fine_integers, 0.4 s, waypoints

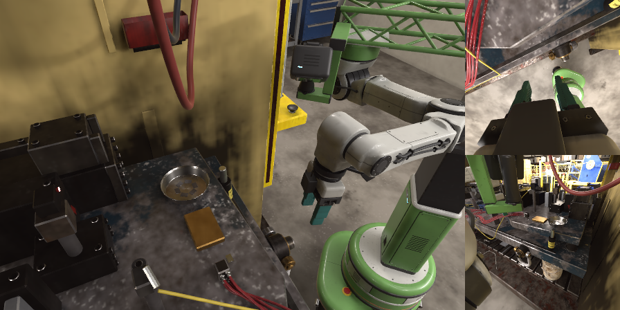R 345 522 270, 9 7 -99, 51 -86 -2, 50. Camera 348 1029 859, 28 -70 -65, -93 -36 -1
34473,52176,27035,-29810,-8151,-1661,4998

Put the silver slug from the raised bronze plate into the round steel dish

44459,55604,22860,-28392,-11636,-2430,4998
